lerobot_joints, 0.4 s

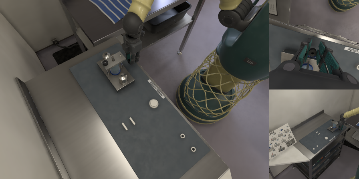R joints 165 32 -11 113 -37 -50 20, 606 -494 65, 0 0 -100, 26 97 0, 25. Torso joints 524. Camera 995 -165 755, -34 -26 -90, -64 76 2
{"j1.pos": 164.9, "j2.pos": 32.4, "j3.pos": -10.6, "j4.pos": 113.1, "j5.pos": -36.8, "j6.pos": -49.9, "j7.pos": 19.8, "grip.pos": 23, "t1.pos": 524.2}

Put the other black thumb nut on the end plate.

{"j1.pos": 168.5, "j2.pos": 31.7, "j3.pos": -10.0, "j4.pos": 111.6, "j5.pos": -35.2, "j6.pos": -55.1, "j7.pos": 18.8, "grip.pos": 0, "t1.pos": 524.9}
